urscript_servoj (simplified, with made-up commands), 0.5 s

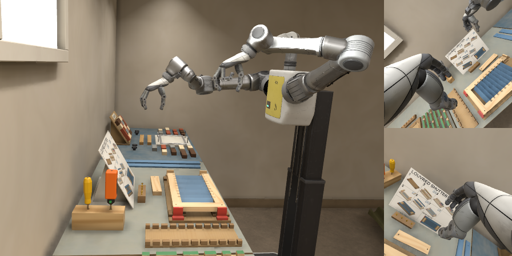R joints 82 15 -57 74 43 -87 65, 770 87 1266, 1 0 -100, 100 5 1, 61, tips 12 12 134, 25 90 136, 6 89 136, -11 90 131. L joints 61 116 -38 135 102 -60 36, 479 396 1397, 0 0 -100, -98 21 0, 57, tips 13 -14 134, 26 -87 135, 7 -87 135, -11 -43 72. Torso joints 907. Base. Camera 810 1707 1475, -14 -97 -18, -99 13 6
right: servoj([1.4358, 0.2677, -0.9925, 1.2859, 0.7528, -1.5240, 1.1323])
right: rq_move(104)
right: set_thumb([0.012, 0.012, 0.134])
right: set_index([0.025, 0.090, 0.136])
right: set_middle([0.006, 0.089, 0.136])
right: set_ring([-0.011, 0.090, 0.131])
left: servoj([1.0584, 2.0179, -0.6646, 2.3604, 1.7717, -1.0466, 0.6267])
left: rq_move(115)
left: set_thumb([0.013, -0.014, 0.134])
left: set_index([0.026, -0.087, 0.135])
left: set_middle([0.007, -0.087, 0.135])
left: set_ring([-0.011, -0.043, 0.072])
set_torso([0.907])
set_base([0.000, 0.000, 0.0000])

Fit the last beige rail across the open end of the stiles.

right: servoj([1.4453, 0.2480, -1.0000, 1.2327, 0.7587, -1.5000, 1.1146])
right: rq_move(103)
left: servoj([1.0495, 1.9936, -0.6720, 2.3362, 1.7583, -1.0517, 0.6166])
left: rq_move(114)
left: set_middle([0.007, -0.088, 0.135])
set_base([-0.040, -0.024, -0.0025])
